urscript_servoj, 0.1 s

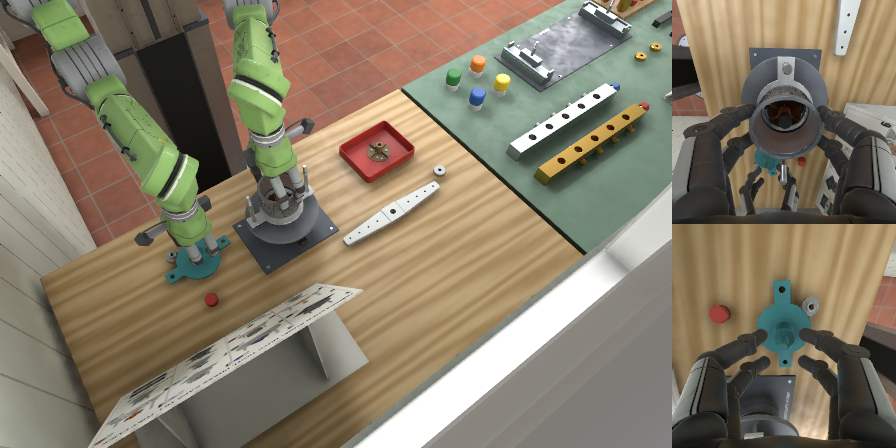R joints -3 -10 59 49 128 131 -53, 483 -193 77, -11 -7 -99, -99 -12 12, 34, tips 19 -25 146, 18 25 147, -18 25 147, -18 -25 147. L joints -25 2 61 44 129 135 -26, 513 -3 156, 0 0 -100, 100 0 0, 66, tips 18 43 147, 18 -39 146, -18 -40 146, -18 43 147. Torso joints 845. Base. Camera 1019 -218 901, -43 30 -85, 58 82 0
servoj([-0.0534, -0.1722, 1.0295, 0.8468, 2.2368, 2.2946, -0.9164]) # right
rq_move(187) # right
set_thumb([0.019, -0.025, 0.146]) # right
set_index([0.018, 0.025, 0.147]) # right
set_middle([-0.018, 0.025, 0.147]) # right
set_ring([-0.018, -0.025, 0.147]) # right
servoj([-0.4364, 0.0320, 1.0592, 0.7668, 2.2576, 2.3581, -0.4472]) # left
rq_move(122) # left
set_thumb([0.018, 0.043, 0.147]) # left
set_index([0.018, -0.039, 0.146]) # left
set_middle([-0.018, -0.040, 0.146]) # left
set_ring([-0.018, 0.043, 0.147]) # left
set_torso([0.845])
set_base([0.000, 0.000, 0.0000])

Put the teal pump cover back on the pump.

servoj([-0.0446, -0.1705, 0.9669, 0.8703, 2.2940, 2.2160, -0.8884]) # right
set_index([0.018, 0.024, 0.147]) # right
set_ring([-0.018, -0.025, 0.146]) # right
servoj([-0.4377, 0.0219, 1.0476, 0.7844, 2.2674, 2.3387, -0.4335]) # left
rq_move(152) # left
set_thumb([0.018, 0.035, 0.146]) # left
set_index([0.018, -0.020, 0.143]) # left
set_middle([-0.018, -0.021, 0.143]) # left
set_ring([-0.018, 0.021, 0.143]) # left
